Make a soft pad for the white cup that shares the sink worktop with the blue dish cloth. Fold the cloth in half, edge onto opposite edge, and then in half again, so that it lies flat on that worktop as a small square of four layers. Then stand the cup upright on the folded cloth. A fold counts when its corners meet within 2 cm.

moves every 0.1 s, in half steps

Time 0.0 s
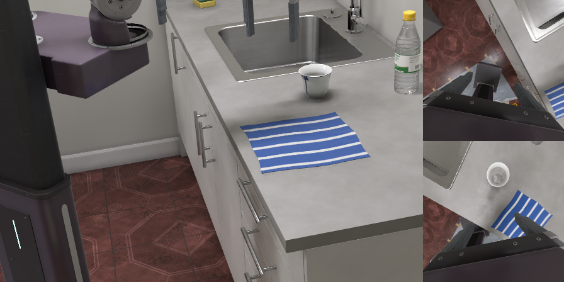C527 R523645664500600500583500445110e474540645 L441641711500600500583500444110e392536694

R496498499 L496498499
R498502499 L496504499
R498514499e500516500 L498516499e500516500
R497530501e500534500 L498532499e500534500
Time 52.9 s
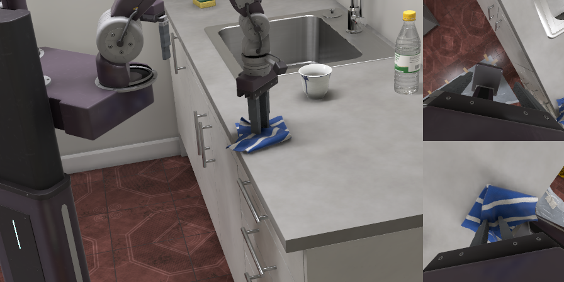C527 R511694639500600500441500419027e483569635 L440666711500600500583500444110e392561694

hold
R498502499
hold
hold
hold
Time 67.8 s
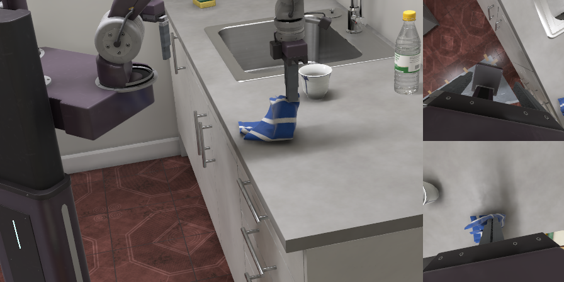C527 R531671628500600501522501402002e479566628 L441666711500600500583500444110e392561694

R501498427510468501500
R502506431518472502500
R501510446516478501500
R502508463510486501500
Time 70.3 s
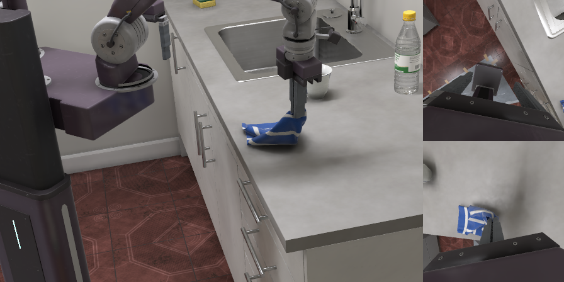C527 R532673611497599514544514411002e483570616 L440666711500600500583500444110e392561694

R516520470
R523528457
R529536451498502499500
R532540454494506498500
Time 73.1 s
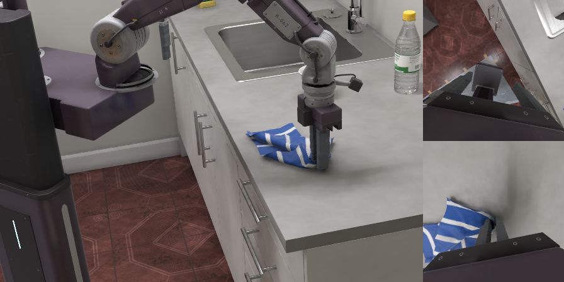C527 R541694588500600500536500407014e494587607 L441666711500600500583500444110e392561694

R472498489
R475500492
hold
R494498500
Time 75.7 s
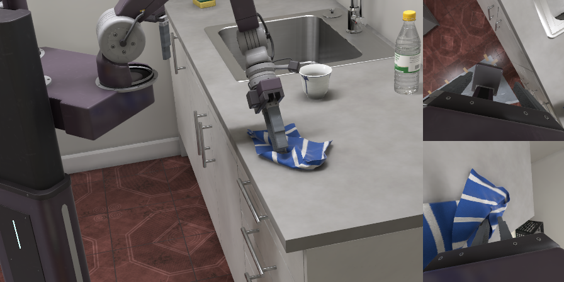C527 R521690602517576437520435426024e490578641 L441666711500600500583500444110e392561694

hold
hold
R501500492
R501502485503500499500
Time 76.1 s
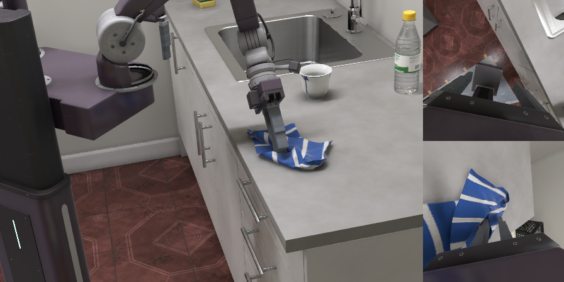C527 R522690601517576438520436426024e490578641 L441666711500600500583500444110e392561694

R501502484
R501500485
R501500490
hold
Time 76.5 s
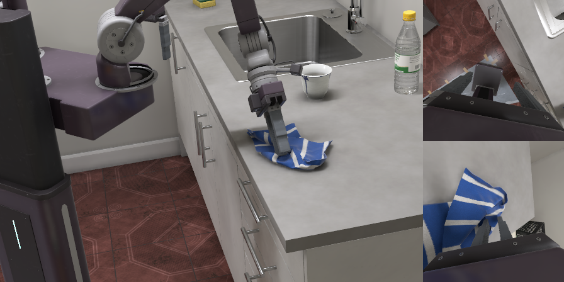C527 R522691599517577439519436425024e490578638 L441666711500600500583500444110e392561694

hold
R497496501500498500492
hold
R498498499500500500500
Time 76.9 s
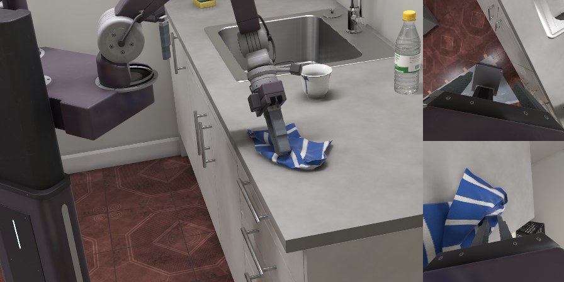C527 R522691599517577439520436426024e490578638 L441666711500600500583500444110e392561694

hold
hold
hold
R497498501500500500494
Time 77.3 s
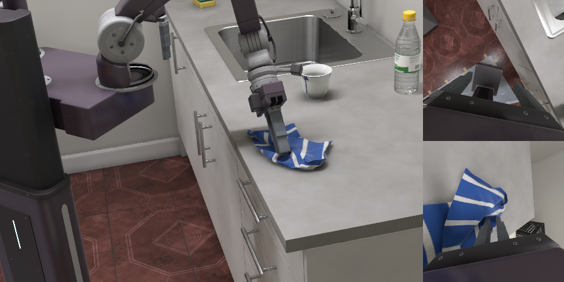C527 R522691599517577439520436426009e490578638 L441666711500600500583500444110e392561694

hold
hold
hold
R496498499500500500497
hold
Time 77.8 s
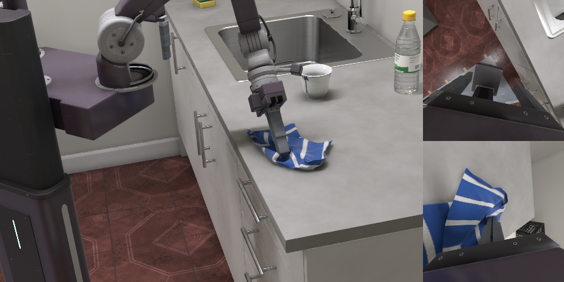C527 R522691599517577439520436426002e490578638 L441666711500600500583500444110e392561694

R498498499500500500497
hold
hold
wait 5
R495498509
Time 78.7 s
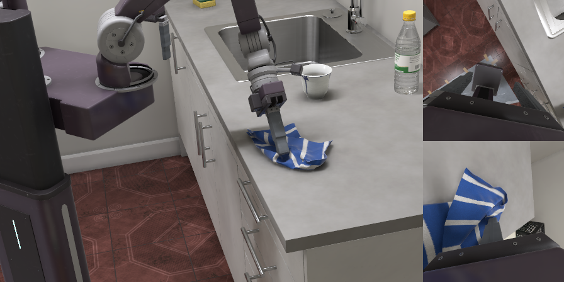C527 R522691599517577439520436426000e490578638 L441666711500600500583500444110e392561694

R492498518498500499512
R490492524
R489486528498500499521
R491482527
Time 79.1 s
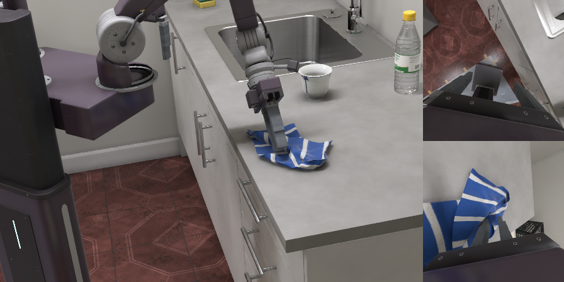C527 R521689604517576438520435426024e489577642 L441666711500600500583500444110e392561694

R492482518
R495488509
hold
hold
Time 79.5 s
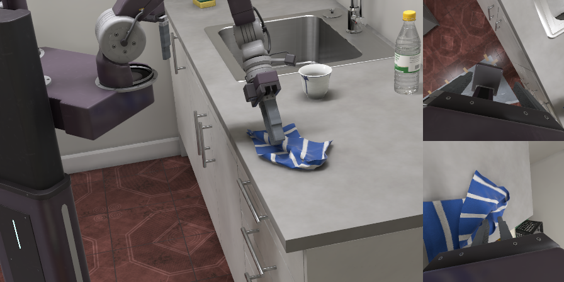C527 R520687606517576437520435427024e487575643 L441666711500600500583500444110e392561694

hold
R497498501
R497494501
R497482503
R495472509504500499504
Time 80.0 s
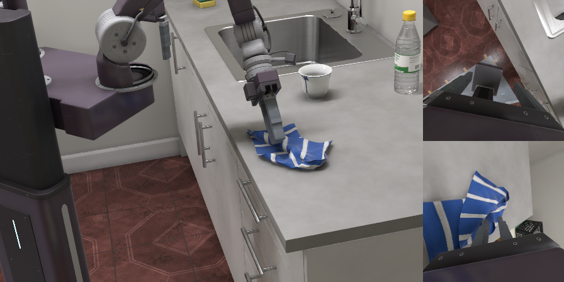C527 R520686607517576438520435426024e486574643 L441666711500600500583500444110e392561694

R493468527516502503500
R493474546529504507500
R494490563542504512500
R496502577553502513500
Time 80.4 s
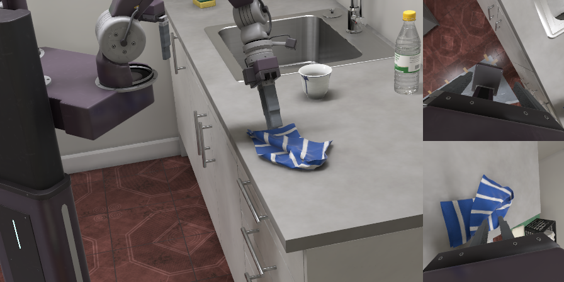C527 R519681615512587453521451415028e479567640 L440666711500600500583500444110e392561694

R498506582556504514500
R498508582555504512500
R498514577553504511500
R498518565545502511500
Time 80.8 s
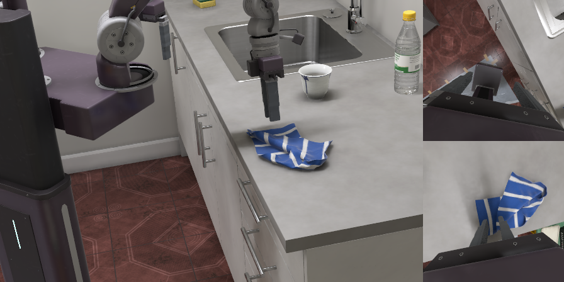C527 R519684632503599488522488403028e478565635 L441666711500600500583500444110e392561694

R498522537528500505500
R499524515512500502500
R499516504
R497504501
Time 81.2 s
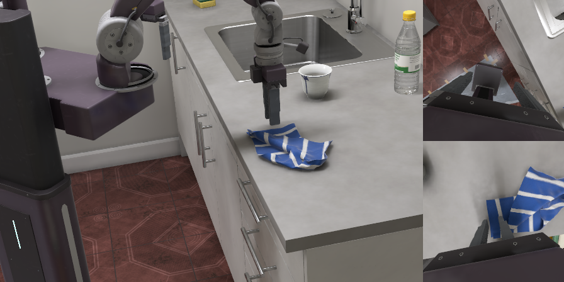C527 R519688637500600500522500402028e482568633 L441666711500600500583500444110e392561694

hold
hold
R498508493500510500500
R501518485500518500500
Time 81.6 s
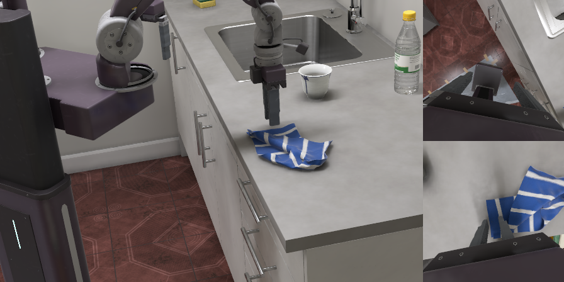C527 R519689636500600500519500402028e482569633 L440666711500600500583500444110e392561694

R501522485500518500500
R499522491500512500500
R499512497
hold
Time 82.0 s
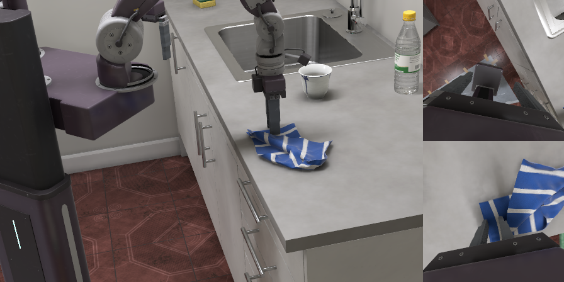C527 R519693634500600501510501400028e485571632 L441666711500600500583500444110e392561694

R497498501
hold
hold
R498500499
R496504499499498497500
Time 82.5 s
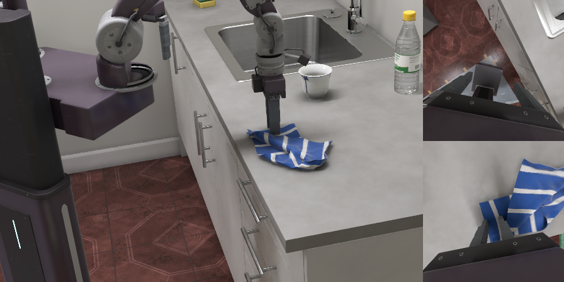C527 R519693634500600500510500401028e485571632 L441666711500600500583500444110e392561694

R496508499
R497508501
R497508501
R498508499
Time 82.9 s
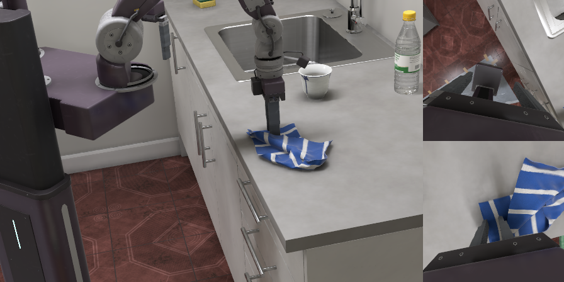C527 R519695634501600500511500401028e486572632 L440666711500600500583500444110e392561694

R498498499
hold
hold
hold
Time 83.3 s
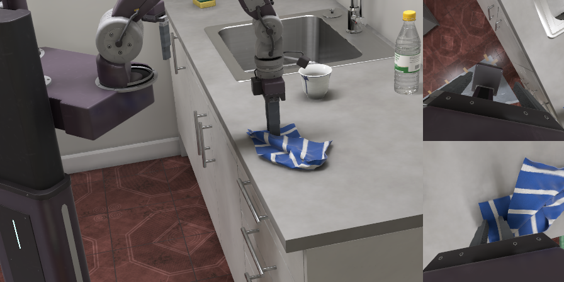C527 R519695634501600500511500401028e486572632 L441666711500600500583500444110e392561694

hold
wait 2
R498502499
R498502499500500500492
R497502501
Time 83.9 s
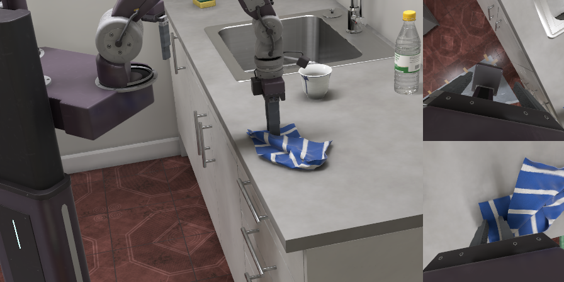C527 R519695634501600500511500401028e486572632 L440666711500600500583500444110e392561694

hold
R498504499500500500492
hold
R498504499500500500495
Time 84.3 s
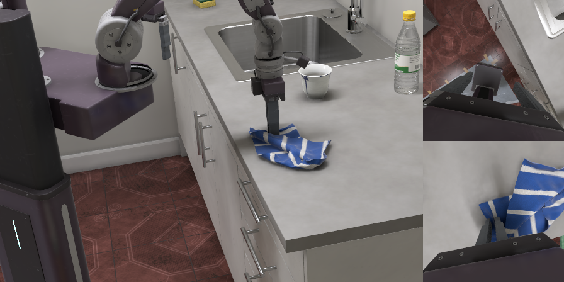C527 R519695634501600500511500401006e486572632 L440666711500600500583500444110e392561694

hold
R498502499497500501497
hold
R498504499500500500500
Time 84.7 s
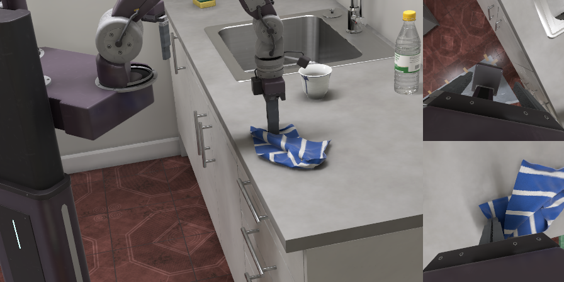C527 R519695634500600499511499401002e486572633 L441666711500600500583500444110e392561694

hold
R498504499500500500497
hold
hold
R499490497
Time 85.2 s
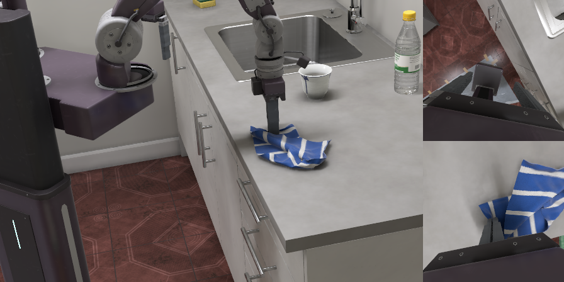C527 R519695634500600500511500401002e486572632 L440666711500600500583500444110e392561694

R499478496
R503454490
R503434484
R506424477500498500500
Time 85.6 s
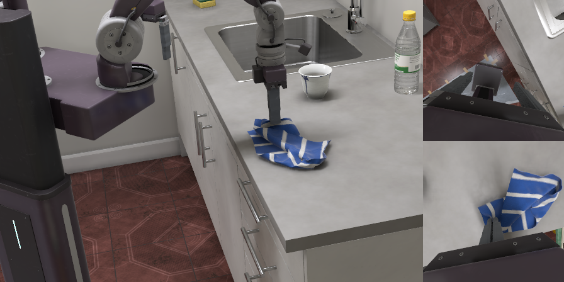C527 R520685632501600500511500401002e481567631 L441666711500600500583500444110e392561694

R507428471
R506446475499498502500
R506466483
R502484492
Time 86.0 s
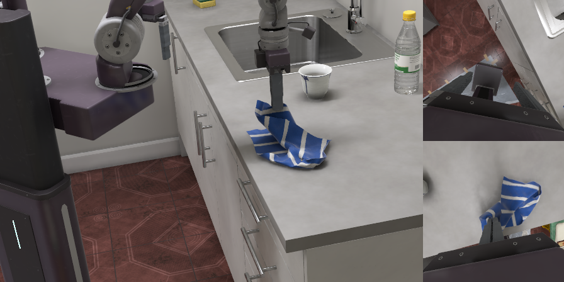C527 R522675627500600500512500401002e475563629 L440666711500600500583500444110e392561694

hold
hold
hold
hold
hold
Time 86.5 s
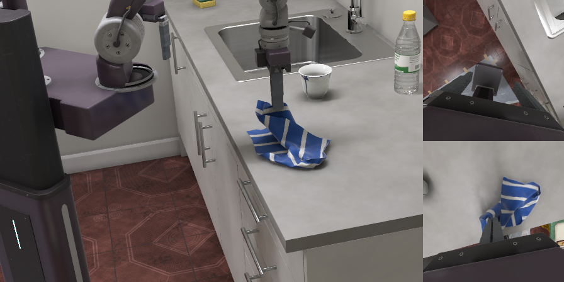C527 R522675627500600500512500401002e475563628 L441666711500600500583500444110e392561694

R496508505490500499500
R492518512478500497500
R488528523461502496500
R486536531451502495500
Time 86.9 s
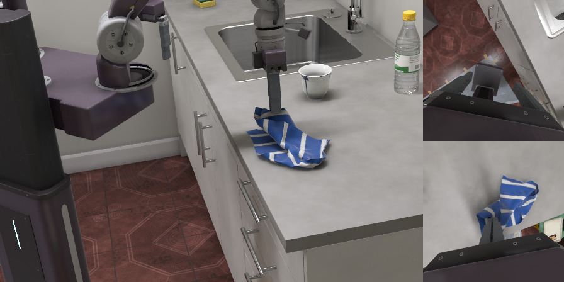C527 R520679630501598480511480403002e477564635 L440666711500600500583500444110e392561694

R487540534447502493500
R490540530448502491500
R494538525448502491500
R495536522452500493500
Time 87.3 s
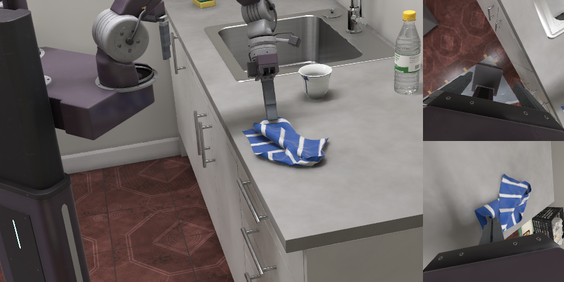C527 R519688636505583445509445417002e484576654 L441666711500600500583500444110e392561694

R495528515468500494500
R496520507484500497510
R496506501496500499507
R496498499500500500513
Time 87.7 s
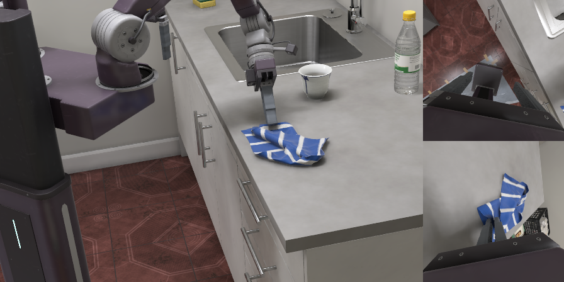C527 R519692638507576436508435424008e486585663 L441666711500600500583500444110e392561694

R498492499
R497488503
R496476511
R494462517502498501500
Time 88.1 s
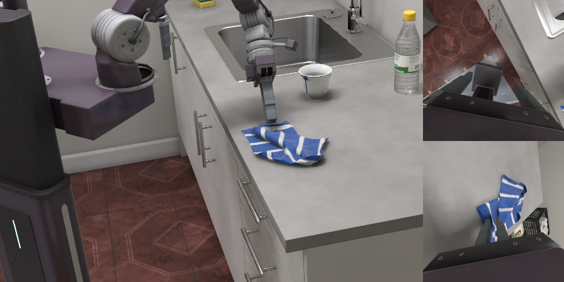C527 R519689639507577436508436424015e485584663 L441666711500600500583500444110e392561694

R495452509508498501500
R497452491518496502506
R499462458532490504500
R501474427544486508504
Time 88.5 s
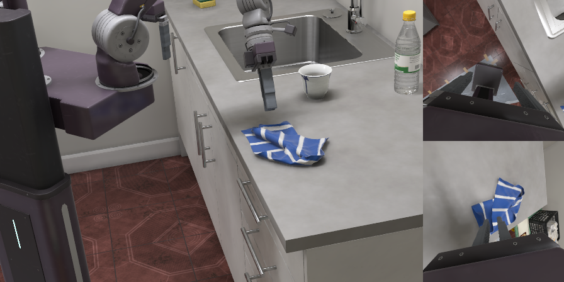C527 R519680637508584447512446416021e479572654 L441667711500600500583500444110e392561694

R503486408547484511500
R504492404547482511500
R508502404541476511500
R510510404537472510503
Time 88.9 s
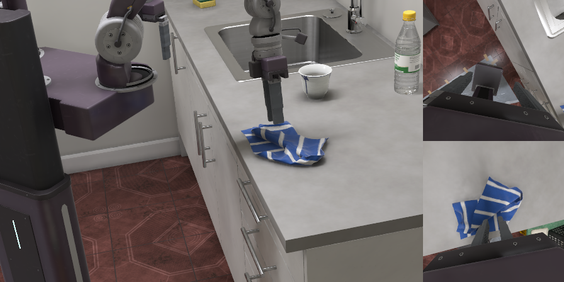C527 R520680615505598482530482406028e476564631 L441666711500600500583500444110e392561694

R509516408532472511500
R509520421529474509500
R504524449517482506500
R499524477506492502500
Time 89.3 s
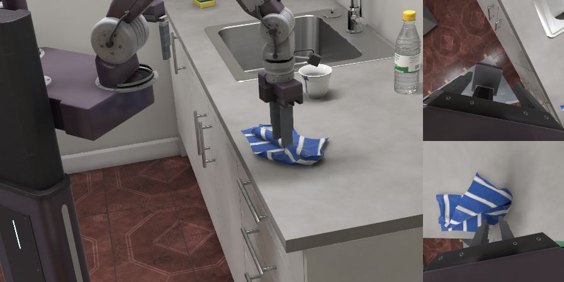C527 R522685601500600501544501410028e480569615 L441666711500600500583500444110e392561694

R497514495
hold
hold
hold
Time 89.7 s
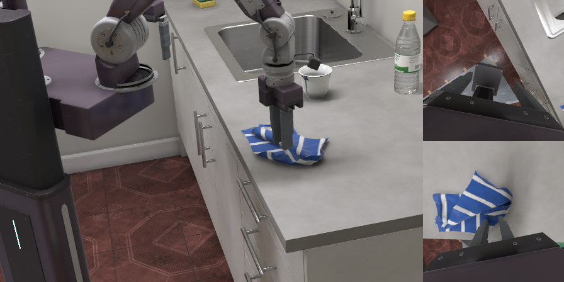C527 R522686601500600500544500410028e481570614 L440666711500600500583500444110e392561694

hold
R501502504500496500500
R501508509500494500500
R501510511500494500500
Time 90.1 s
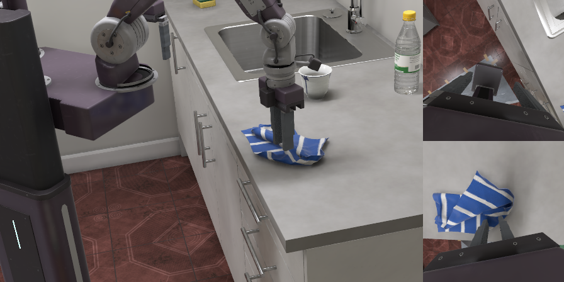C527 R523687601500600500546500411028e482571614 L441666711500600500583500444110e392561694

R501508511500494500500
R500504506
R499500502500498500500
hold
hold
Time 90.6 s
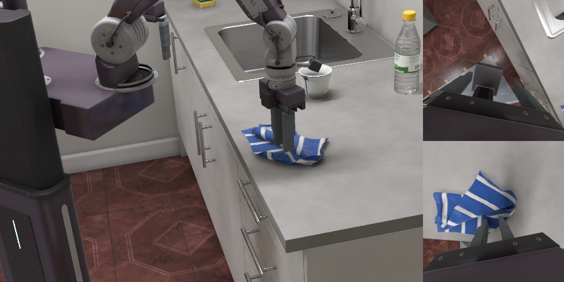C527 R523688602500600500549500413028e483571615 L441666711500600500583500444110e392561694

R497508503
R494516506
R494522506
R497520503
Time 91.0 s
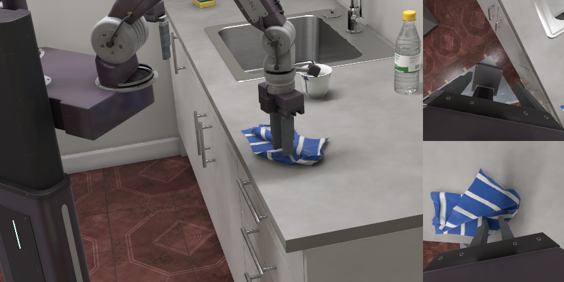C527 R522692603500600500549500413028e485573615 L441666711500600500583500444110e392561694

R497512501
hold
hold
R498498499
hold
